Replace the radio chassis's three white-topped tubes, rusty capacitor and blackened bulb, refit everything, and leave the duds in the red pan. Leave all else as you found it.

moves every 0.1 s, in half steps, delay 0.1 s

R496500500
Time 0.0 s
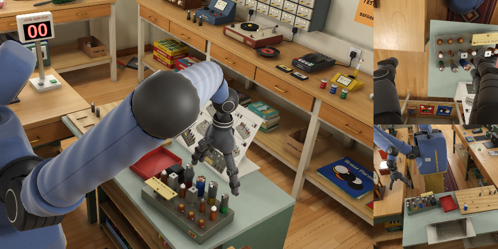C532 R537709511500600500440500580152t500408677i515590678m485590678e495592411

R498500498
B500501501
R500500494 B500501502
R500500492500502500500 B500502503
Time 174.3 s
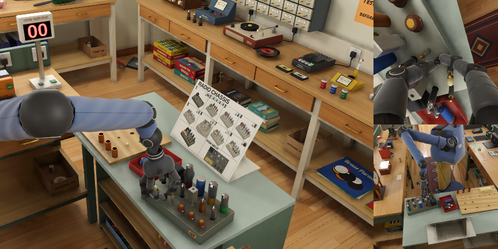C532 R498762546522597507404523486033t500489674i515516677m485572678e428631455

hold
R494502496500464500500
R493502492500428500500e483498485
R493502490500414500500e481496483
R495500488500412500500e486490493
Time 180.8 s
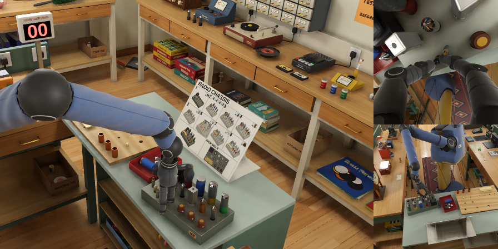C532 R496762544493597523517524404034t500488674i515516677m485572678e427622461

Rt500496498i500504499
Rt500496498
Rt500494499i500504500
Rt500496501i500501501
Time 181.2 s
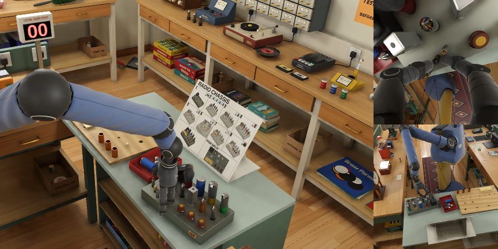C532 R496762544493597523517524404042t500482672i515520676m485572678e427622461

Rt500498503
Ri500500501
Rt500499503i500500501
hold
hold
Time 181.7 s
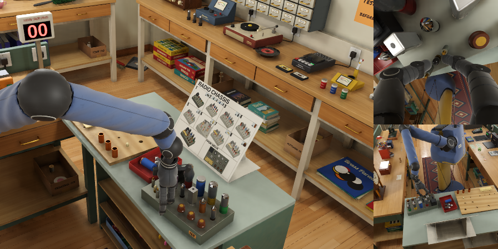C532 R496762544493597523517524404046t500478676i515521678m485572678e427622461

hold
R500504500500538502500
R498504502500578502500
R498502502500592500500
R500502504500592500500e494528470
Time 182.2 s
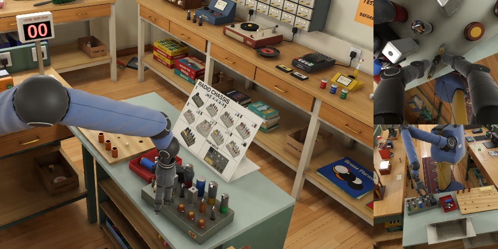C532 R496762544501597524480524405046t500478676i515521678m485572678e424626453

R502504504500592500500
R504504506500590500500
R504504506500588500500e517508513
R504504504498586502500
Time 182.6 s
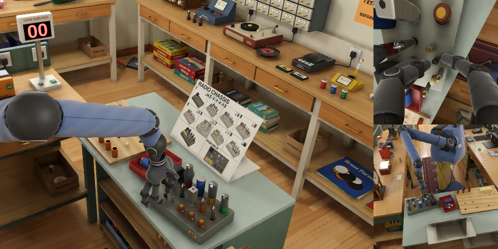C532 R496762546516597518424524439046t500478676i515521678m485572678e424631450

R506502502498584502500
R506504500500562500500e528500530
R504504500500528498500
hold
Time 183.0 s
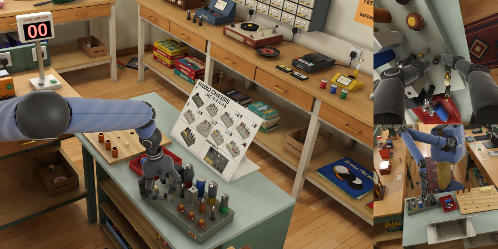C532 R497762546522597508404523485046t500478676i515521678m485572678e428632453

hold
hold
hold
Rt500506500i500494499
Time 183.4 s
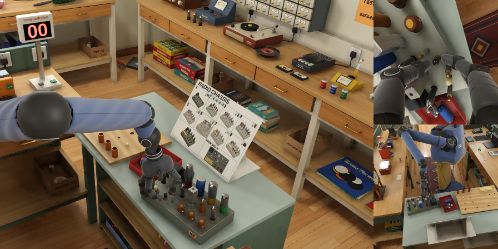C532 R497762546523597507404524486046t500478676i515521678m485572678e428631454

Rt500511496i500491497
Rt500512496i500491497
Rt500512495i500491497
Rt500512495i500491497
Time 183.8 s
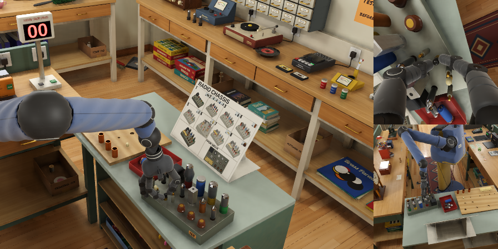C532 R497762546523597507404524485036t500485675i515515676m485572678e428631454

Rt500512494
hold
hold
Rt500511495
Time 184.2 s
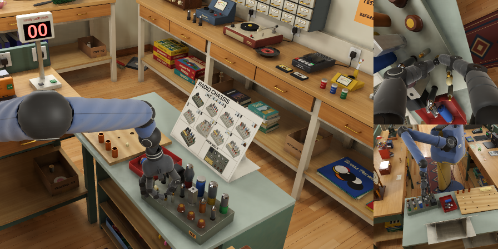C532 R497762546523597507404524485035t500486674i515515676m485572678e428631454

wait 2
R496504494500464502500
R494504494500426502500
R495504490500412500500e485498485
R499504490502410500500
